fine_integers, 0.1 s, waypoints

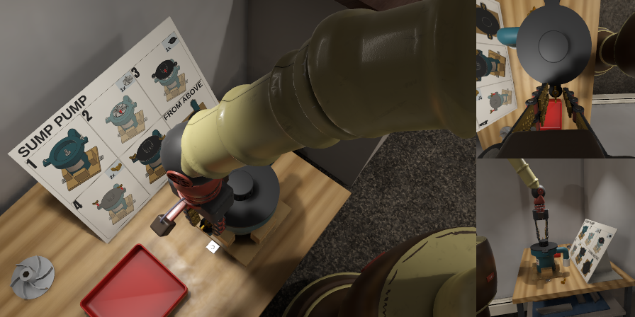R 435 245 188, 0 0 -100, -96 -26 0, 31. Camera 208 336 942, 36 -25 -90, -59 -81 -1
43529,24457,18806,-24958,19060,37,3050

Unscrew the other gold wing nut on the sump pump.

43501,24476,18827,-25090,18932,17,22
